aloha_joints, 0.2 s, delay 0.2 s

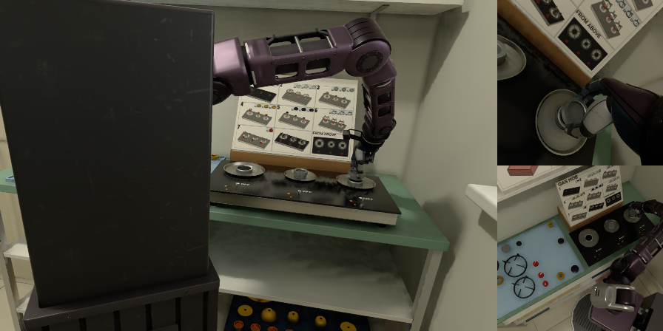R joints 49 117 -104 80 -3 19 111, 162 -668 100, 0 0 -100, 86 -51 0, 45, tips 13 10 104, 21 67 105, 5 67 105, -8 35 47, -18 35 43. Torso joints 715. Base. Camera -561 -5 417, 87 -37 -33, -37 -93 6
[0.857, 2.049, -1.824, 1.393, -0.060, 0.326, 1.938, 0.56, 0.013, 0.010, 0.104, 0.021, 0.067, 0.105, 0.005, 0.067, 0.105, -0.008, 0.035, 0.047, -0.018, 0.035, 0.043, 0.715, 0.000, 0.000, 0.000]

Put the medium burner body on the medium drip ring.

[0.880, 2.036, -1.850, 1.387, -0.054, 0.315, 1.924, 0.37, 0.014, 0.026, 0.102, 0.020, 0.060, 0.104, 0.005, 0.059, 0.103, -0.008, 0.035, 0.048, -0.018, 0.035, 0.043, 0.715, 0.000, 0.000, 0.001]
